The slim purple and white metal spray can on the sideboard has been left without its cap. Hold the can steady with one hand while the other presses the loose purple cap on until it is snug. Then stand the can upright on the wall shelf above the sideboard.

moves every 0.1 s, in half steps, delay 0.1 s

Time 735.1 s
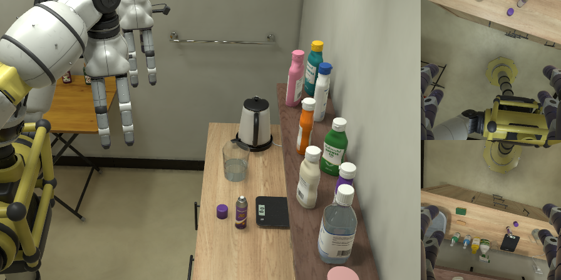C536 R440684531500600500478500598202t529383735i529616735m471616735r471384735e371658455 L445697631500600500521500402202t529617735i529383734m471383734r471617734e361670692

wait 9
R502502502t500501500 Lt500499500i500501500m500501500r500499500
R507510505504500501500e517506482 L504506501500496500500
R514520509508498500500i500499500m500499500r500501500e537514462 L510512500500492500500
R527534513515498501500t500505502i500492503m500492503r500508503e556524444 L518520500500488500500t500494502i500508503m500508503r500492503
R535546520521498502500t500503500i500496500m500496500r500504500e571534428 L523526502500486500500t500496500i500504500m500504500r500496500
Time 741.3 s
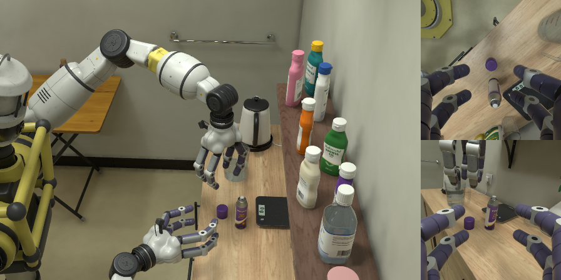C536 R495826563573513568569490428098t529437734i529561734m471561734r471439734e425839391 L515808612499600500569500572082t529555734i529447734m471447734r471553734e421709678

R489538498505510515500r500499500e473566526 L512524487500488498500t500501501r500503501e513516495
R494526499504506511500e480546520 L508516490500490498500r500501500
R498514500501504506500 L505508497
R498506500
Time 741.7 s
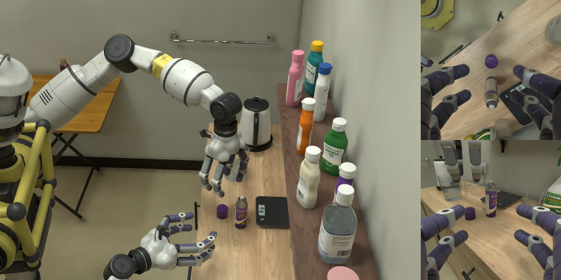C536 R494833562574518564565500424101t529437734i529563734m471563734r471437734e421849395 L518813610500600500562500578085t529556735i529445734m471445734r471555735e423712677

L500500500
hold
Lt500499500r500499500
L498510502t500496499i500505499m500505499r500495499
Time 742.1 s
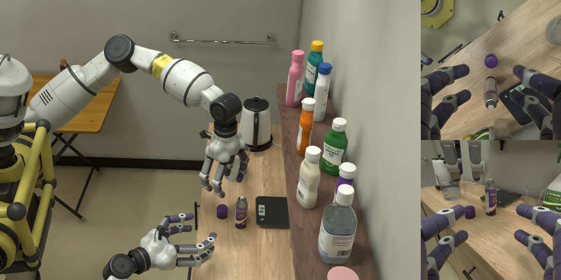C536 R494834562575518564565500424101t529437734i529563734m471563734r471437734e421849395 L518813610500600500562500578085t529556735i529445734m471445734r471555735e423711677

L496522503i500503500m500503500r500496500
L495538505t500492499i500511499m500511499r500489499
L495546507t500497500i500502500m500502500r500497500
L493550507t500495500i500507500m500507500r500493499
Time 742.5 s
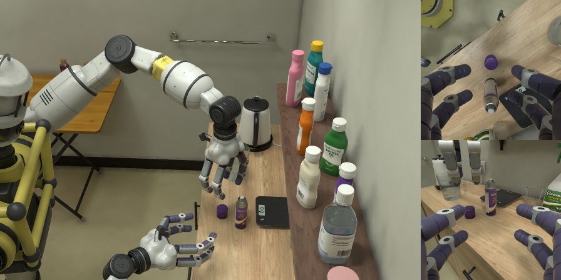C536 R494834562575518564565500424101t529437734i529563734m471563734r471437734e421849395 L517819611500600500562500578073t529550734i529451734m471451734r471548734e424714679

L495552505t500487498i500517497m500517497r500482497
L495552503t500498500i500503500m500503500r500496500
R500500500 L498552502t500489498i500515497m500515497r500485497e512532520
L498550502t500502501i500495502m500495502r500506502
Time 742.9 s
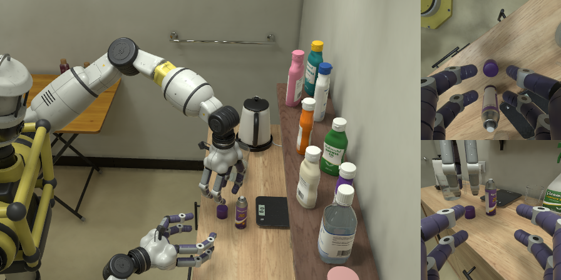C536 R494834562575518564565500424101t529437734i529563734m471563734r471437734e421849395 L516831612500600500562500578055t529542733i529461733m471461733r471537733e426718681

L498554500t500498501i500499502m500499502r500502502
L500552498t500500501i500501501m500501501r500500501
L500552500t500498501i500502501m500502501r500498501
L500552502t500498500i500504499m500504499r500496499
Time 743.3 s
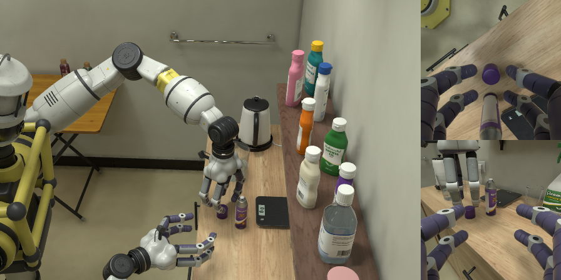C536 R494834562575518564565500424101t529437734i529563734m471563734r471437734e421849395 L516842612500600500562500578050t529539734i529463734m471463734r471536734e429724682

L500552500t500489497i500515496m500515496r500485496e511534512
L500542500t500498499i500503499m500503499r500497499
L500534500t500490498i500514497m500514497r500486497
L502514498t500503502i500493503m500493503r500508503
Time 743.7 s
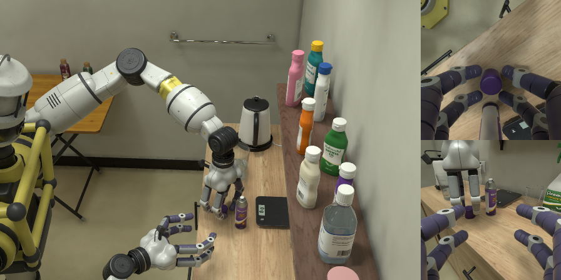C536 R494834562575518564565500424101t529437734i529563734m471563734r471437734e421850395 L516851612500600500562500578036t529533733i529471732m471471732r471528732e431730683

L500504498
hold
hold
Lt500496500i500505500m500505500r500495500
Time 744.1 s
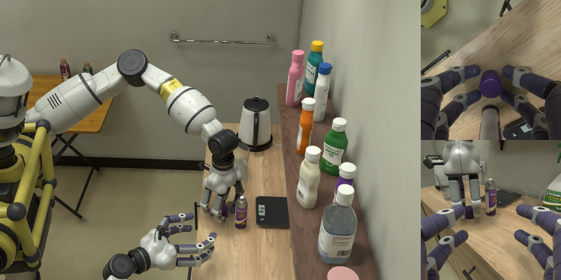C536 R494834562575518564565500424101t529437734i529563734m471563734r471437734e421850395 L516852612500600500562500578043t529535734i529466735m471466735r471535735e431730683

Li500505500m500505500r500495500
Lt500496500i500505500m500505500r500495500
Lt500496500i500505500m500505500r500495500
Lt500496500i500505500m500505500r500495500
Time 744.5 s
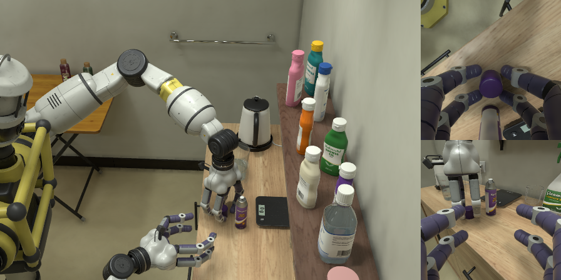C536 R494834562575518564565500424101t529437734i529563734m471563734r471437734e421850395 L516852612500600500562500578034t529530734i529471735m471471735r471530735e431730683

Lt500496500i500505500m500505500r500495500
Lt500496500i500505500m500505500r500495500
Lt500496500i500505500m500505500r500495500
Lt500496500i500505500m500505500r500495500
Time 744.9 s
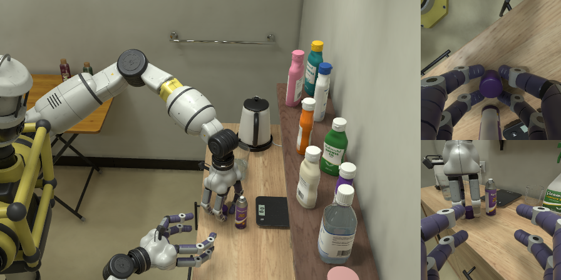C536 R494834562575518564565500424101t529437734i529563734m471563734r471437734e421850395 L516852612500600500562500578021t529524734i529477735m471477735r471523735e431730683

Lt500496500i500505500m500505500r500495500
Lt500496500i500505500m500505500r500495500
Lt500496501i500500499m500505500r500499500
Lt500496498i500508496m500508496r500491496
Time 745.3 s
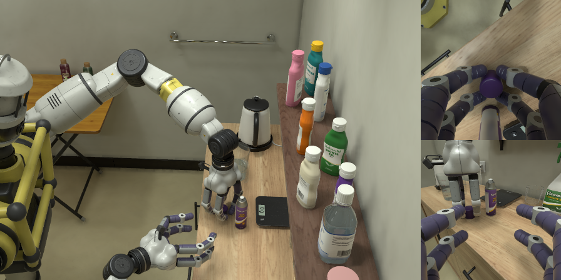C536 R494834562575518564565500424101t529437734i529563734m471563734r471437734e421850395 L516852612500600500562500578014t530521735i529481735m471481735r471520735e431730683

Lt500489495i500518492m500517492r500482492
Lt500483491i500528487m500526487r500473487
Lt500485493i500525489m500522490
Lt499486494m500518492r500479491
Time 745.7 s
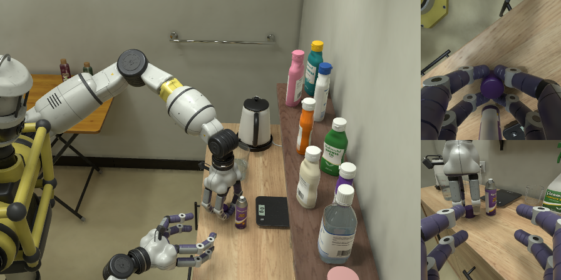C536 R494834562575518564565500424101t529437734i529563734m471563734r471437734e421850395 L516852612500600500562500578003t530516732i529487731m471492730r471512732e431730683

hold
hold
L500494500
L500488500
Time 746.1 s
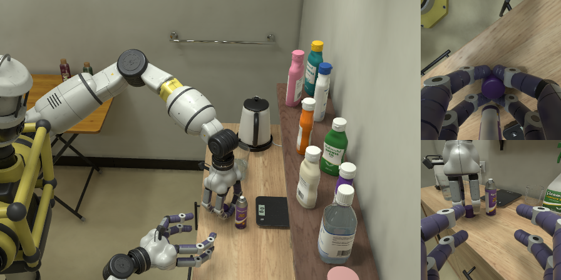C536 R494834562575518564565500424101t529437734i529563734m471563734r471437734e421850395 L516852612500600500562500578003t530516732i529487731m471492731r471512732e431730683

L500480500
L500476500
L500468500
L500460500
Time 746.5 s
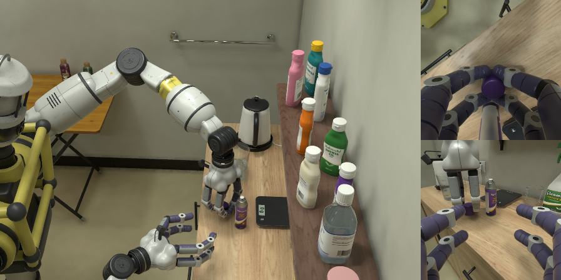C536 R494834562575518564565500424101t529437734i529563734m471563734r471437734e421850395 L516848612500600500562500578003t530516732i529487731m471492731r471512732e430728684

L498456500
L498458500
L500460500
L502460500
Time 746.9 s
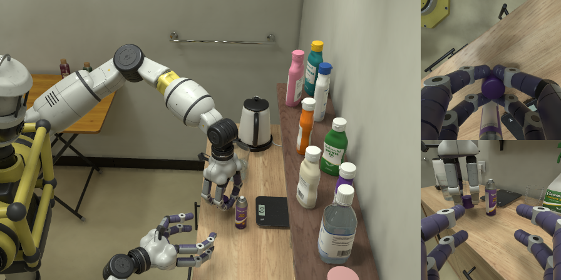C536 R494834562575518564565500424101t529437734i529563734m471563734r471437734e421850395 L516839612501600500562500578003t530516732i529487731m471492731r471512732e428724684

R505502505 L502458500
R512504510t500501500i500499500m500499500r500501500 L500460500
R520508516502500500500t500504500i500494500m500494500r500506500 L500460502
R525510522t500500501i500499500m500499500r500501500 L500458500
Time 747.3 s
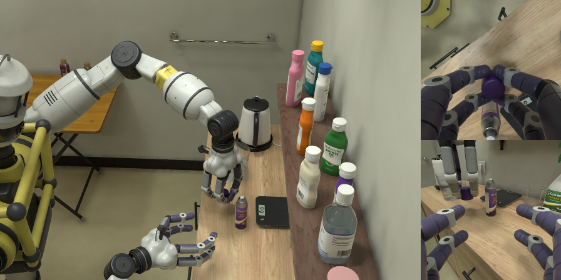C536 R496834564575518564565500424100t529437734i529563734m471563734r471437734e422851397 L516830612501600500562500578003t530516732i529487731m471492731r471512732e426721684

R532514528502500498500t500505500i500492500m500492500r500508500 L502456498
R537516533t500501500i500501500m500501500r500499500e513510532 L502456498
R540518535502500498500t500501500r500499500 L504458497
R540514535t500499500i500502500m500502500r500498500 L505458497
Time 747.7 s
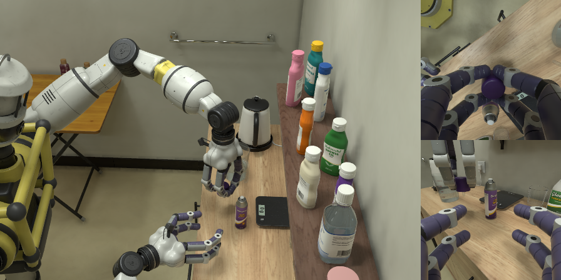C536 R503837570575516564565500424092t529441734i529558734m471558734r471442735e424853404 L516821612500600500562500578003t530515732i529487731m471492731r471512732e424717683

R540516535502500498500e515510534 L507464494
R542514534t500501500i500499500m500499500r500501500 L509466492
R540512535502500498500t500504500i500494500m500494500r500506500e504524540 L516466487
R539510533t500501500i500499500m500499500r500501500e495538546 L523468481
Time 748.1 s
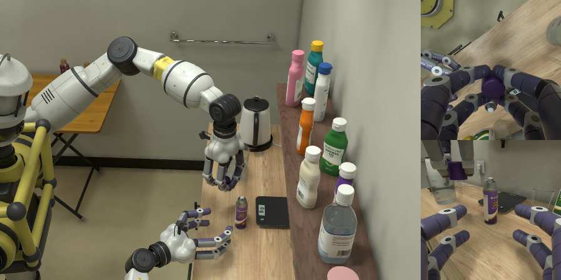C536 R512840577575515564565500424093t529441735i529560734m471560734r471441735e427856412 L518813610500600500562500578003t530515732i529487731m471492731r471512732e425716680

R539510533502500500500t500506499i500492499m500492499r500508499 L528476478
R542512534502500500500t500501500i500501500m500501500r500499500 L532484475
R540508535504500497500i500501500m500501500r500499500 L530494476
R538510535i500502501m500502501r500498501 L529500474
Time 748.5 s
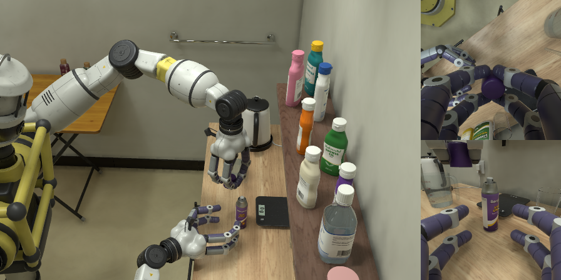C536 R521842585575513564565500424085t529445734i529555734m471555734r471445734e428861421 L524808605500600500562501578003t530515732i529487731m471492731r471512732e428718671

R537512533502500498500r500499500e513504536 L529504474
R539508533t500501500i500499500m500499500r500501500 L529504474
R535508530 L526504476
R528506527502500500500 L522506479
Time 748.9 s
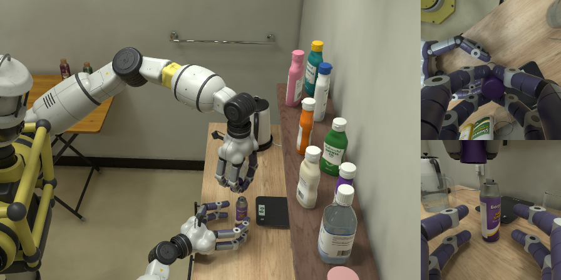C536 R529844592575512565565500424086t529444735i529556735m471556735r471444735e431862429 L530808600499600500562501578003t530515732i529487731m471492731r471512732e432721663

R520504518 L517506484
R513502514 L514504487
R507500505 L507502494
hold
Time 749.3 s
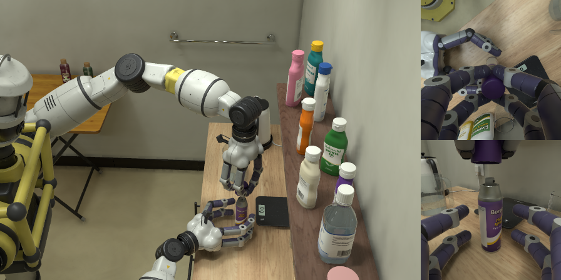C536 R533845596575511565565500424086t529445735i529556734m471556734r471444735e432862433 L533809597499600500562500578003t530515732i529487731m471492731r471512732e434723659

R500500500
hold
Rt500505500i500495500m500495500r500505500
hold
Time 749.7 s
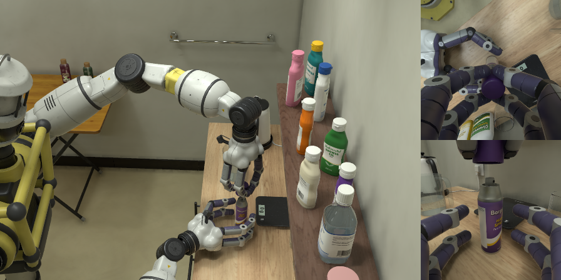C536 R533845596576511565565500424085t529445735i529556734m471556734r471444735e432862433 L533809597500600500562500578003t530515732i529487731m471492731r471512732e434723659

Rt500505500i500495500m500495500r500505500
Rt500505500i500495500m500495500r500505500
Rt500505500i500495500m500495500r500505500
Rt500505500i500495500m500495500r500505500
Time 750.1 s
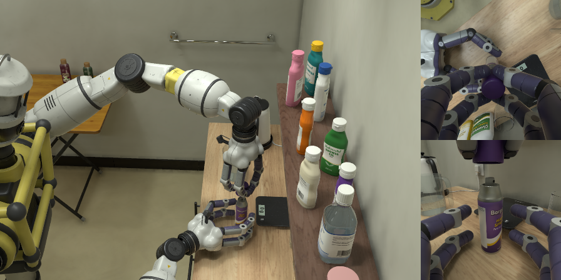C536 R533845596576511565565500424072t529452735i529550735m471550735r471451735e432862433 L533809597500600500562500578003t530515732i529487731m471492731r471512732e434723660

Rt500505500i500495500m500495500r500505500
Rt500505500i500495500m500495500r500505500
Rt500505500i500495500m500495500r500505500
Rt500505500i500495500m500495500r500505500
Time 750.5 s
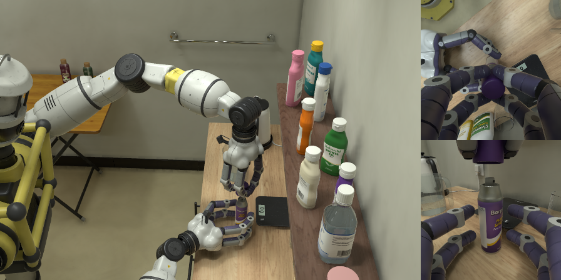C536 R533845596576511565565500424060t529458735i529544735m471544735r471457735e432862433 L533809597500600500562500578003t530515732i529487731m471492731r471512732e434723660

Rt500505500i500495500m500495500r500505500
Rt500505500i500495500m500495500r500505500
Rt500505500i500495500m500495500r500505500
Rt500505500i500495500m500495500r500505500
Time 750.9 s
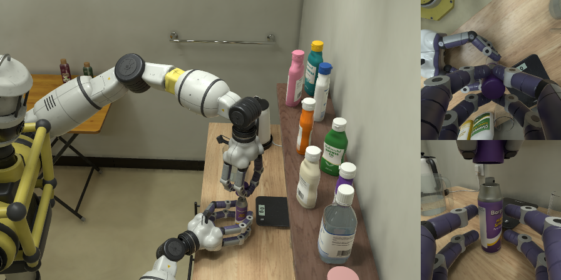C536 R533845596575511565565500424048t529464735i529538735m471538734r471462735e432862433 L533809597500600500562500578003t530515732i529487731m471492731r471512732e434723660

Rt500500499i500495500m500495500r500505500
Rt500499500i500499500m500500499r500505500
Rt500507498i500491497m500491497r500509497
Rt500516496i500482494m500481494r500519494
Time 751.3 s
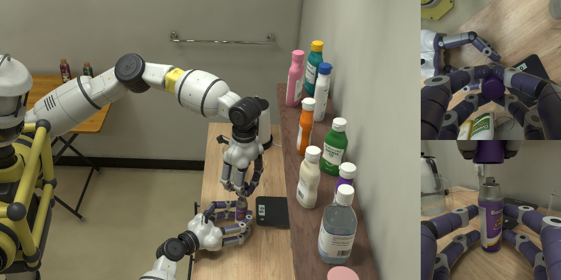C536 R533845596575511565565500424045t529465735i529535735m471536735r471465735e432862433 L533809597500600500562500578003t530515732i529487731m471492731r471512732e434723660

Rt500521493i500473491m500472491r500527490
hold
Ri500474491
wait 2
L502506498502500498500
L501510496504500497500
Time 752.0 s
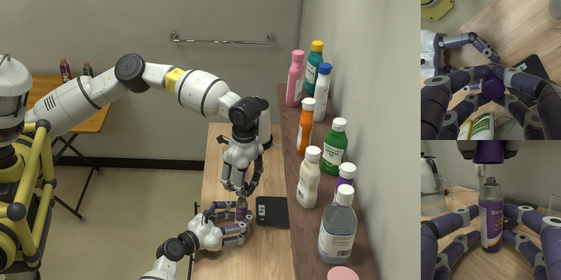C536 R533845596576511565565500424040t530468734i529534734m471534734r471467734e432862433 L533810597501600500562499578003t530515732i529487731m471492731r471512732e434723660

L501514494505500495500e496490491
L503514495505500495500
L502512498505500495500
L500510500
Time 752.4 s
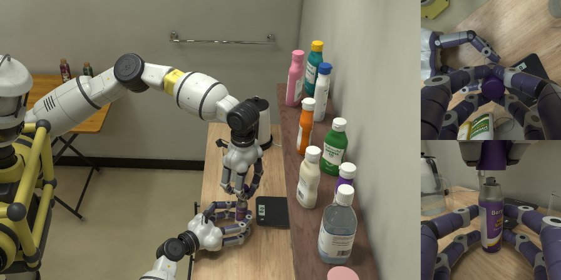C536 R533845596575511565565500424040t530468734i529534734m471534734r471467734e432862433 L534813596504600504562495578002t530515732i529487731m471492731r471512732e433722658

L498512500502500498500
Re503494495 L500514500
L500514500
L500512500
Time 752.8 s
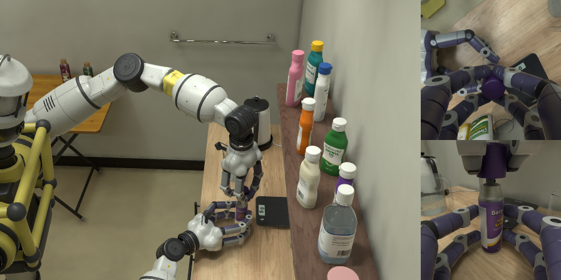C536 R533845596576511565565500424040t530468734i529534734m471534734r471467734e433862432 L534815596505600505562493578002t530515732i529487731m471492731r471512732e434722658

L500508500
hold
L500500500
hold
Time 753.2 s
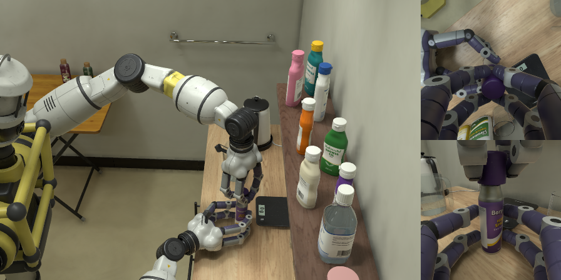C536 R533845596575511565565500424040t530468734i529534734m471534734r471467734e433862432 L534816596505600505562493578002t530515732i529487731m471492731r471512732e434722658

hold
L498502502
L496504503498500498500
L496506503495500497500
L496506503
L498508500498500498500
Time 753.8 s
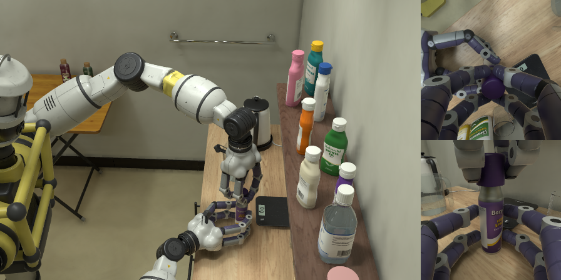C536 R533845596575511565565500424040t530468734i529534734m471534734r471467734e433861432 L533818596506600503562494578002t530515732i529487731m471492731r471512732e433722662

L500510500
L500510502
L500512502
L500512500
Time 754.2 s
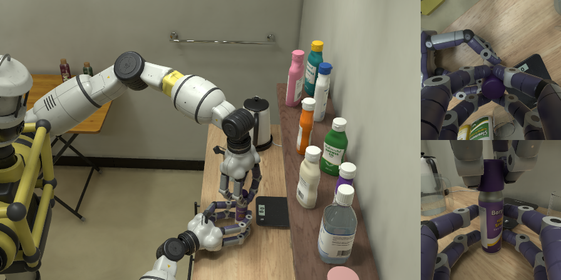C536 R533845596575511565565500424040t530468734i529534734m471534734r471467734e433861432 L533820596507600502562494578002t530515732i529487731m471492731r471512732e433722663

L500512500
L500510500
L500510500
L500510500
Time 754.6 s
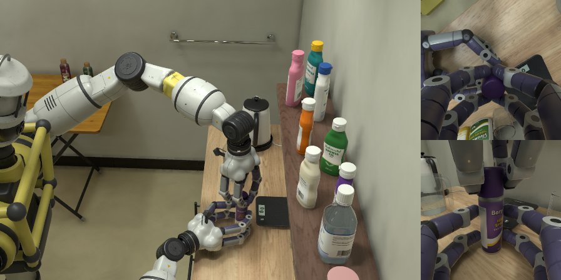C536 R533845596576511565565500424040t530468734i529534734m471534734r471467734e433861432 L533822596507600502562494578002t530515732i529487731m471492731r471512732e434723663

L500508500
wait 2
L500508500
L500512500
L500514500
L500518500
L500520500
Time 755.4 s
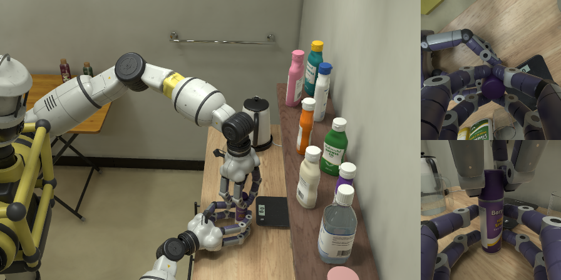C536 R533845596576511565565500424040t530468734i529534734m471534734r471467734e433861432 L533823596507600502562494578002t530515732i529487731m471493730r471512732e434724663

L498522500
hold
L500522500
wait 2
L500516500
L500512500
L500506500
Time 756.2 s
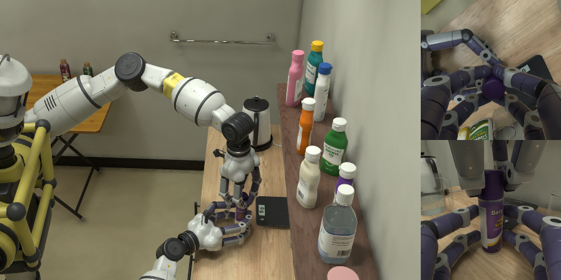C536 R533845596576511565565500424040t530468734i529534734m471534734r471467734e433861432 L533823596507600502562494578002t530515732i529487731m471493730r471512732e434724663

L500502500
L500500500
L498498500
L498496500
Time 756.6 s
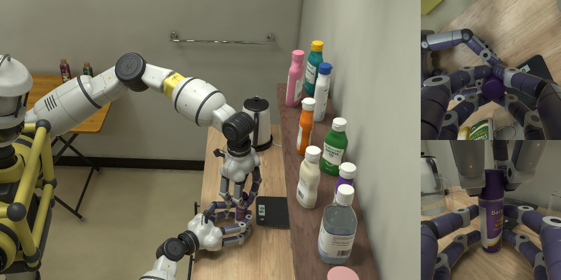C536 R533845596575511565565500424040t529468734i529534734m471534734r471467734e433861432 L533822596507600502562494578002t530515732i529487731m471493731r471512732e434724663

L500496500
R502502498500500500500
hold
R500502500
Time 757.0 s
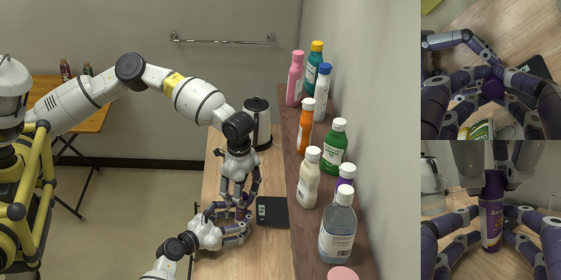C536 R533844596575511565565500424040t530468734i529534734m471534734r471467734e433861432 L533822596507600502562494578002t531515732i529487731m471492731r471512732e434724663

L500496500
hold
L500502500
L498506500
L498510500
L498514500
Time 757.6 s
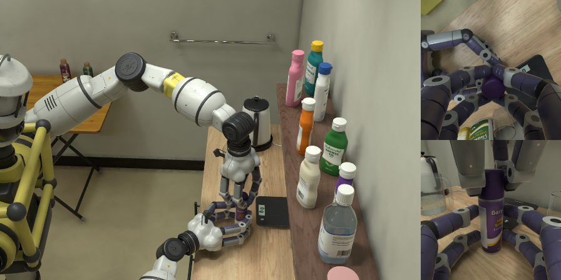C536 R533845596575511565565500424040t530468734i529534734m471534734r471467734e433862432 L533822596507600502562494578002t531515732i529487731m471493731r471512732e434724663

L500518500
L500522500
L500524500
L500526500
L500528502
L500530502
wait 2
L500522500
L500514500
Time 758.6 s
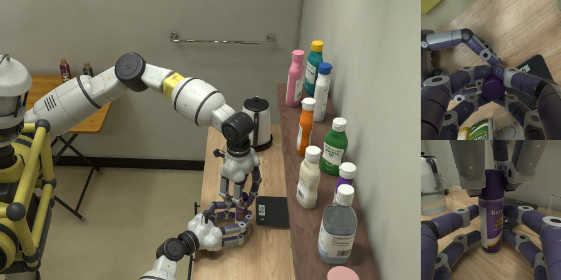C536 R533845596576511565565500424040t530468734i529534734m471534734r471467734e433862432 L533823596507600502562494578002t531515732i529487731m471493730r471511732e434724663

L500508500
L500504500t499488495i500520492m500515493r500481491
L500502500t499496498i500510496m500505497r500491495
Lt499511501i500490501m500485502r500511500
Lt499521502i500477503m500471504r500525502
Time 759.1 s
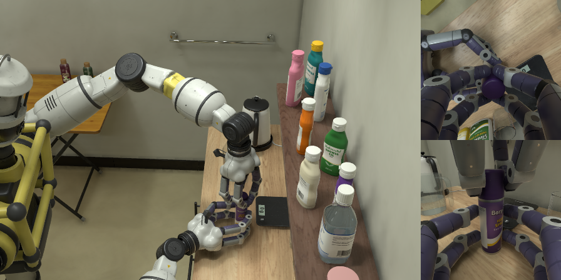C536 R533845596575511565565500424040t530468734i529534734m471534734r471467734e433861432 L533823596506600502562494578009t530520732i529484731m471488731r471515731e434724663

Lt499523503i500474504m500469505r500527503
L500502502t499519502i500480503m500478503r500526503
Lt500506501i500493501m500492501r500510501
Lt500499500m500499500r500501500
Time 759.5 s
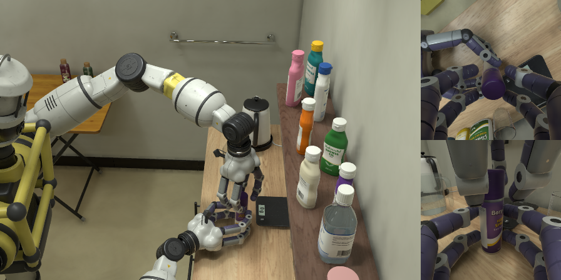C536 R533845596575511565565500424040t530468734i529534734m471534734r471467734e433861432 L533823596507600502562494578054t530542735i529461735m471461735r471542735e434724663

hold
Lr500497500
L500498500
L500488500
L500474500
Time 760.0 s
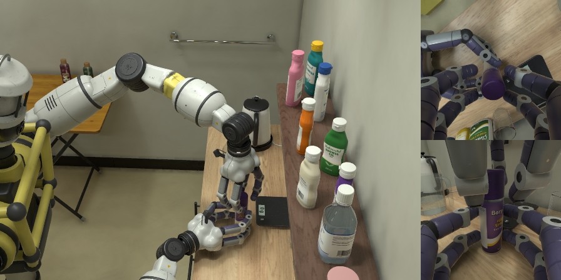C536 R533845596575511565565500424040t530468734i529534734m471534734r471467734e433862432 L533823596507600502562494578051t530538735i529462735m471462735r471538734e434724663

L498456500
L496444501t500501500i500499500m500499500r500501500e488474492
L491430504
L482422510t500504500i500496500m500497500r500504500
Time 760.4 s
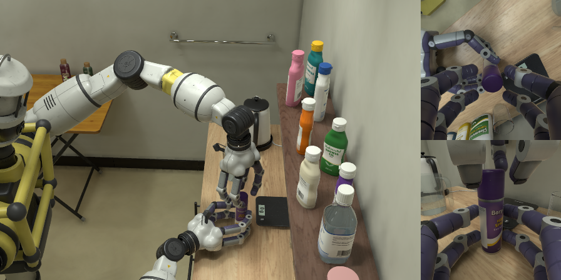C536 R533845596575511565565500424040t530468734i529534734m471534734r471467734e432861432 L533813597507600502562494578051t530539735i529462735m471461735r471538734e431718663

L469432520t500503500r500503500
L461444530t500505500i500495500m500495500r500505500
L453458540500502502500
L448466547499502504500t500505500i500495500m500494500r500505500
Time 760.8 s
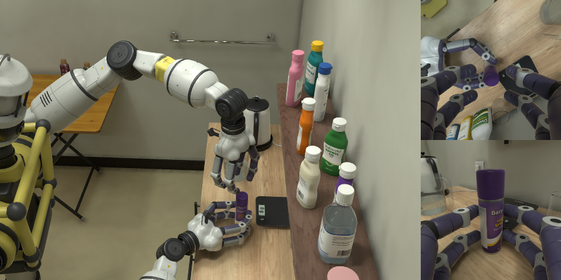C536 R533845596575511565565500424040t530468734i529534734m471534734r471467734e433861432 L526799601508600502562493578060t530543735i529457735m471457735r471543735e424710671

L442470555499502504500
L437474560499502506500t500505500i500495500m500495500r500505500e454472564
L434476566499502506500r500504500
L433478571499502506500t500505500i500495500m500495500r500505500
